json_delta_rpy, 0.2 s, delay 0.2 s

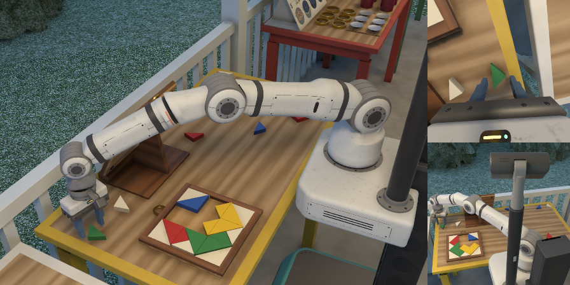R 629 485 37, 0 0 -100, 30 96 0, 49. Base. Camera -35 1140 960, 34 -73 -60, -91 -42 -1

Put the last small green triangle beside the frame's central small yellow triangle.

{"arm": {"position": {"x": -0.3, "y": 0.9, "z": -1.3}, "grip": 0.47}}
